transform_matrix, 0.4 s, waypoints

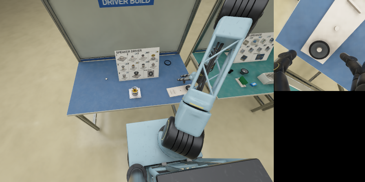R 519 -394 58, 0 0 -100, 79 61 0, 120, tips 0 -75 176, 30 125 157, 0 68 178, -30 124 157. Base. Camera 8 194 916, 52 -7 -85, -13 -99 0
matrix: -0.614 0.789 -0.001 0.519 0.789 0.614 -0.002 -0.394 -0.001 -0.002 -1.000 0.058; gripper: 0.120; thumb: 0.000 -0.075 0.176; index: 0.030 0.125 0.157; middle: 0.000 0.068 0.178; ring: -0.030 0.124 0.157
base: 0.000 0.000 0.000

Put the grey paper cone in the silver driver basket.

matrix: -0.613 0.790 0.000 0.518 0.790 0.613 -0.003 -0.394 -0.002 -0.002 -1.000 0.037; gripper: 0.092; thumb: 0.000 -0.063 0.176; middle: 0.000 0.050 0.178
